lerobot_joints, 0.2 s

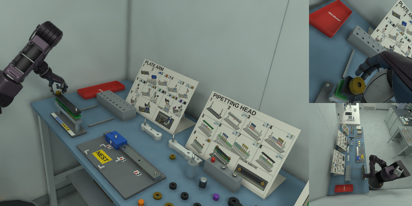R joints 140 17 -134 133 81 -65 133, 414 -77 143, -1 0 -100, 89 -45 -1, 37, tips 12 15 104, 20 64 106, 5 64 105, -9 34 51, -18 33 46. Torso joints 621. Base. Camera -433 -1223 800, 75 48 -45, 56 -82 7
{"j1.pos": 139.6, "j2.pos": 17.3, "j3.pos": -134.5, "j4.pos": 133.2, "j5.pos": 80.5, "j6.pos": -65.4, "j7.pos": 133.4, "grip.pos": 45, "thumb_x.pos": 12.2, "thumb_y.pos": 14.8, "thumb_z.pos": 104.1, "index_x.pos": 20.1, "index_y.pos": 63.9, "index_z.pos": 105.5, "middle_x.pos": 5.1, "middle_y.pos": 64.2, "middle_z.pos": 105.0, "ring_x.pos": -8.7, "ring_y.pos": 34.1, "ring_z.pos": 51.3, "little_x.pos": -18.5, "little_y.pos": 33.2, "little_z.pos": 46.5, "t1.pos": 621.1, "forward.pos": 0.0, "left.pos": 0.0, "turn_left.pos": 0.0}

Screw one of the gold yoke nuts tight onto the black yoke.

{"j1.pos": 134.0, "j2.pos": 33.8, "j3.pos": -130.1, "j4.pos": 138.0, "j5.pos": 65.0, "j6.pos": -60.3, "j7.pos": 106.1, "grip.pos": 45, "thumb_x.pos": 12.3, "thumb_y.pos": 14.9, "thumb_z.pos": 104.1, "index_x.pos": 20.1, "index_y.pos": 64.0, "index_z.pos": 105.5, "middle_x.pos": 5.2, "middle_y.pos": 64.0, "middle_z.pos": 105.0, "ring_x.pos": -8.7, "ring_y.pos": 34.2, "ring_z.pos": 52.4, "little_x.pos": -18.4, "little_y.pos": 34.0, "little_z.pos": 49.1, "t1.pos": 620.7, "forward.pos": -0.1, "left.pos": 0.1, "turn_left.pos": 0.0}
